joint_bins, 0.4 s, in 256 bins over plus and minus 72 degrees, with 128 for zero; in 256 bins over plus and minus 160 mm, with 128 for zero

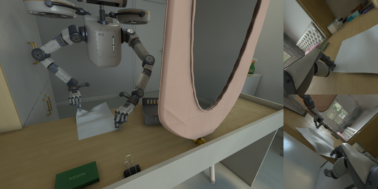R joints -42 57 -47 109 -88 -56 130, 190 -229 17, 42 2 -91, 91 3 42, 34, tips 15 13 124, 15 80 125, 6 44 75, -10 40 66, -21 39 60. L joints 50 17 -99 57 31 8 31, 484 -58 14, 22 -34 -91, -51 76 -41, 0, tips 15 -45 122, 25 -49 125, 6 -49 125, -10 -43 56, -22 -42 51. Torso joints 642. Camera 1089 -229 438, -83 43 -36, 45 89 2

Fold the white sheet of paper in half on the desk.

135 115 128 152 165 133 75 90 128 128 128 128 128 128 128 128 128 128 128 128 128 128 128 128 128 128 128 128 128 128 0 128 128 128 128 128 128 128 128 128 128 128 128 128 128 128 128
